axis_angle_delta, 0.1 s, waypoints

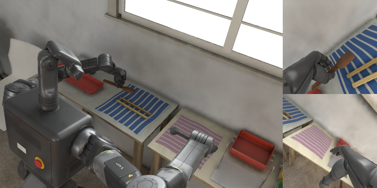R 340 -480 940, 0 0 -100, 100 0 0, 96, tips 15 -12 123, 21 106 124, 4 106 125, -13 107 122, -28 104 102. L 595 116 849, 0 0 -100, -100 1 0, 11, tips 16 -31 124, 21 -58 125, 4 -56 126, -12 -55 122, -28 -53 110. Base. Camera -319 -608 1757, 65 41 -64, 58 -81 7

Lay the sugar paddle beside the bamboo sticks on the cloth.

right position: 0.0 0.0 0.0
left position: -1.6 -4.4 0.1; rotation: -0.18 -0.12 0.98 0.5; gripper: 0.0; thumb: -0.1 -1.7 -0.5; index: -0.1 1.0 -0.4; middle: 0.0 0.6 -0.3; ring: 0.0 0.2 -0.1; little: 0.0 0.0 0.0
base: 0.0 0.0 -0.1
